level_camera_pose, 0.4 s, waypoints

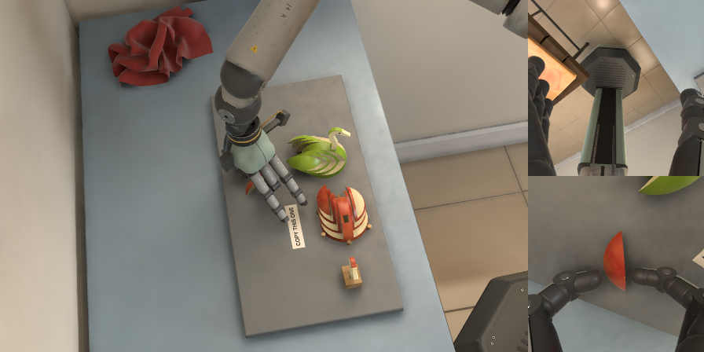R -115 1249 802, 3 100 -3, 71 -4 -70, 26, tips 0 -22 129, 23 103 129, 0 21 131, -23 100 131. L 308 937 271, 0 100 0, -82 0 57, 126, tips 0 76 145, 23 -74 147, 0 -74 147, -23 -74 147. Base. Camera 1270, -6 84 54, 100 8 0
R471812450503600497571496430026t500500500i500500500m500500500r500500500 L577734318500600500418500557126t500500500i500500500m500500500r500500500 B500500500

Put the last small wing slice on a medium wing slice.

R472814450503600497571496430025m500500499r500502498
